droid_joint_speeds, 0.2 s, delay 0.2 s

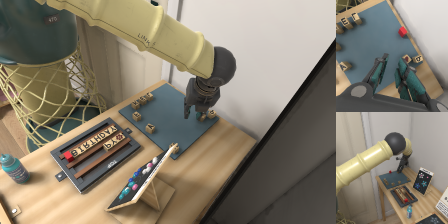R joints 116 10 44 76 -28 -61 87, 821 67 78, -22 27 -94, 79 61 -1, 27. Torso joints 555. Camera 1003 -379 536, -37 60 -71, 79 61 10

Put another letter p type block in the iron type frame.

[0.15, -0.36, -0.31, -0.02, 0.34, 0.55, 1.12, 0.76, 0.000]
